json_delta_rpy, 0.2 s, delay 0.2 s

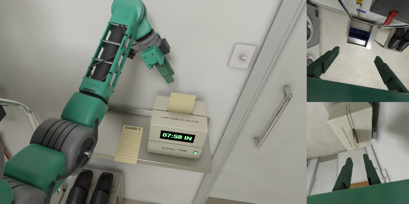R 523 -483 302, 1 -57 -82, 100 1 0, 30. L 394 358 23, 0 0 -100, 0 -100 0, 104. Base. Camera -86 -457 735, 75 3 -67, 11 -99 8

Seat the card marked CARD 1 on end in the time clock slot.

{"right": {"position": {"x": 0.0, "y": 0.5, "z": 1.1}}}
